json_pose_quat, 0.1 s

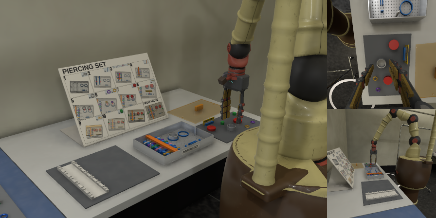R 482 -233 58, 0 0 -100, 99 14 0, 52. Base. Camera -428 726 605, 77 -52 -37, -56 -83 2
{"arm": {"position": [0.482, -0.233, 0.058], "rotation": [0.003, 0.655, 0.756, 0.000], "gripper": 0.052}, "base": [0.000, 0.000, 0.000]}

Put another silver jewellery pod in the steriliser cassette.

{"arm": {"position": [0.481, -0.233, 0.047]}}
